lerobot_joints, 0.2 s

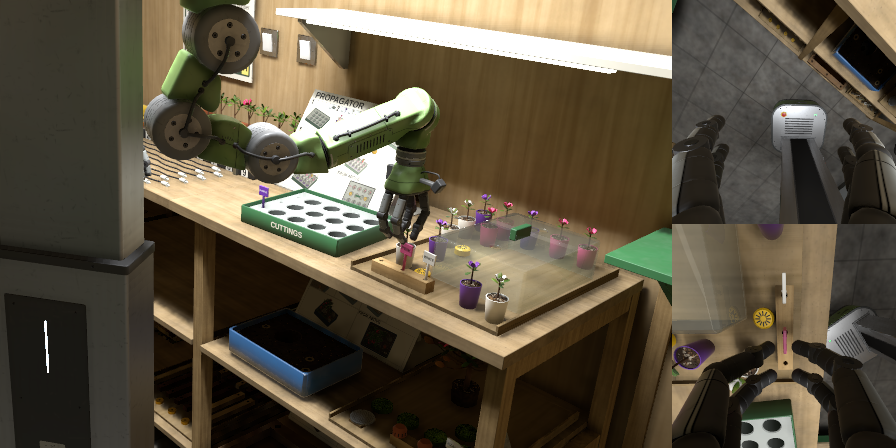R joints 59 -25 86 50 123 144 -79, 285 -529 949, 0 1 -100, -81 59 0, 18, tips 18 -17 146, 18 17 147, -18 16 146, -18 -16 146. L joints -13 -52 94 76 106 164 -151, 366 131 987, 0 0 -100, 0 -100 0, 126, tips 18 74 147, 18 -74 147, -18 -74 147, -18 74 147. Torso joints 746. Base. Camera -1182 -587 1473, 94 12 -33, 16 -98 8
{"right_j1.pos": 58.5, "right_j2.pos": -25.4, "right_j3.pos": 85.7, "right_j4.pos": 50.2, "right_j5.pos": 123.3, "right_j6.pos": 143.9, "right_j7.pos": -79.2, "right_grip.pos": 14, "right_thumb_x.pos": 18.2, "right_thumb_y.pos": -17.1, "right_thumb_z.pos": 146.3, "right_index_x.pos": 18.4, "right_index_y.pos": 16.6, "right_index_z.pos": 146.7, "right_middle_x.pos": -18.4, "right_middle_y.pos": 16.3, "right_middle_z.pos": 146.1, "right_ring_x.pos": -18.4, "right_ring_y.pos": -16.4, "right_ring_z.pos": 146.3, "left_j1.pos": -13.0, "left_j2.pos": -52.3, "left_j3.pos": 94.1, "left_j4.pos": 76.1, "left_j5.pos": 106.1, "left_j6.pos": 163.6, "left_j7.pos": -150.9, "left_grip.pos": 100, "left_thumb_x.pos": 18.4, "left_thumb_y.pos": 74.0, "left_thumb_z.pos": 146.6, "left_index_x.pos": 18.4, "left_index_y.pos": -74.1, "left_index_z.pos": 146.5, "left_middle_x.pos": -18.4, "left_middle_y.pos": -74.1, "left_middle_z.pos": 146.5, "left_ring_x.pos": -18.4, "left_ring_y.pos": 74.1, "left_ring_z.pos": 146.5, "t1.pos": 745.7, "forward.pos": 0.0, "left.pos": 0.0, "turn_left.pos": 0.0}

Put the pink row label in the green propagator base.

{"right_j1.pos": 59.3, "right_j2.pos": -25.2, "right_j3.pos": 84.5, "right_j4.pos": 50.8, "right_j5.pos": 125.0, "right_j6.pos": 143.2, "right_j7.pos": -79.2, "right_grip.pos": 14, "right_thumb_x.pos": 18.2, "right_thumb_y.pos": -17.2, "right_thumb_z.pos": 146.3, "right_index_x.pos": 18.4, "right_index_y.pos": 15.6, "right_index_z.pos": 146.7, "right_middle_x.pos": -18.4, "right_middle_y.pos": 16.5, "right_middle_z.pos": 146.1, "right_ring_x.pos": -18.4, "right_ring_y.pos": -15.6, "right_ring_z.pos": 146.2, "left_j1.pos": -13.0, "left_j2.pos": -52.3, "left_j3.pos": 94.1, "left_j4.pos": 76.2, "left_j5.pos": 106.1, "left_j6.pos": 163.6, "left_j7.pos": -150.9, "left_grip.pos": 100, "left_thumb_x.pos": 18.4, "left_thumb_y.pos": 74.0, "left_thumb_z.pos": 146.6, "left_index_x.pos": 18.4, "left_index_y.pos": -74.1, "left_index_z.pos": 146.5, "left_middle_x.pos": -18.4, "left_middle_y.pos": -74.1, "left_middle_z.pos": 146.5, "left_ring_x.pos": -18.4, "left_ring_y.pos": 74.1, "left_ring_z.pos": 146.5, "t1.pos": 745.8, "forward.pos": 0.0, "left.pos": 0.1, "turn_left.pos": 0.0}
